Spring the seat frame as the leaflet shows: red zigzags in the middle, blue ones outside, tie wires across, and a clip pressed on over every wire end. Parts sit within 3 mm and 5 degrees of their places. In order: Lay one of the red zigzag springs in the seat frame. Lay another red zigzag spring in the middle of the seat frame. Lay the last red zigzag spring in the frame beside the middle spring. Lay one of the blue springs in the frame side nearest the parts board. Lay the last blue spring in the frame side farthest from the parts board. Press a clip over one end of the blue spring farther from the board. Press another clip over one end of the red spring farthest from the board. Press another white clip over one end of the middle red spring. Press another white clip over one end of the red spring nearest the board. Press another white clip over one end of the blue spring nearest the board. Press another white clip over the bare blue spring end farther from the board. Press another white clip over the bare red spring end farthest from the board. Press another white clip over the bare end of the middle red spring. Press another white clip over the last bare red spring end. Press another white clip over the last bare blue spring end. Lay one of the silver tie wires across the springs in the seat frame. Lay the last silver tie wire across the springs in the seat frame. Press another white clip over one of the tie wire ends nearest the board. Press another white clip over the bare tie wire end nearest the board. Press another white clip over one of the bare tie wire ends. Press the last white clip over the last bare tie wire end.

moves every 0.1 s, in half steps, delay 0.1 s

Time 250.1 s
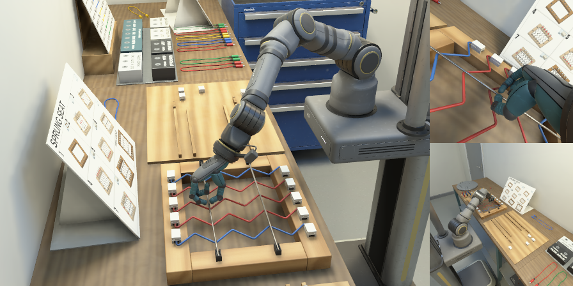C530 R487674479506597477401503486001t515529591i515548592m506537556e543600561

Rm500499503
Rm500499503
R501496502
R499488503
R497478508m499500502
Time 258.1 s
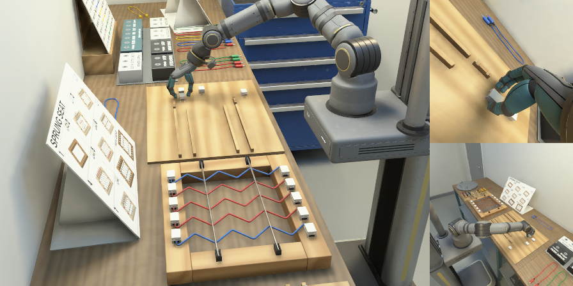C530 R462677634499600502401499487031t513518604i520561605m505561605e562603640

R500502500
hold
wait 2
Rt500504500i500496500m500496500
hold
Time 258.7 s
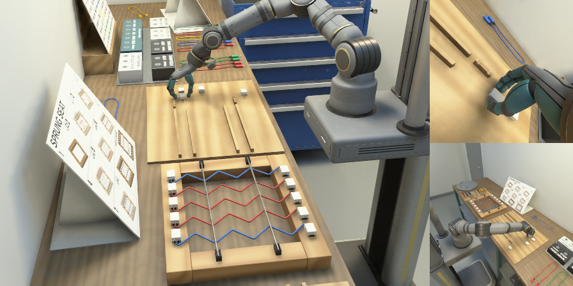C530 R462677634499600502401499487031t513518604i520561605m505561605e562603640

Rt500504500m500496500
Rt500504500i500496500m500496500
Rt500504500i500496500m500496500
Rm500496500
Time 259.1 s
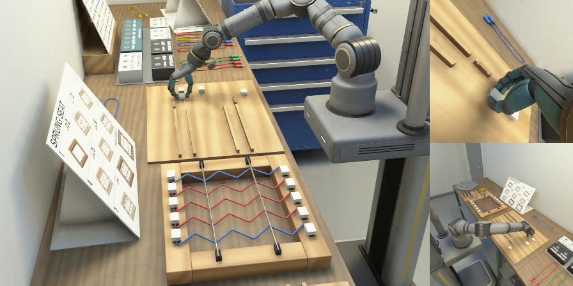C530 R462677634499600502401499487021t513523604i520556605m505556605e562603640

Rt500503500i500496500m500496500
Rt500499500i500496500m500495500
Ri500499500m501500500
Rt500508498i500498499m500498499
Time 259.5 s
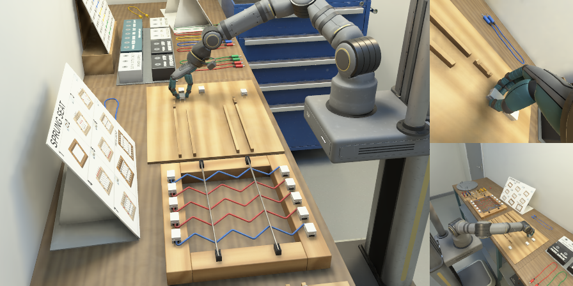C530 R462677634499600502401499487017t513523605i520553605m505552605e562603640

R500496500t501516495i499496498m500496497
R500490500t502521493i499493497m499492496
R501476497t502518494
R501462493i499492498m499491497
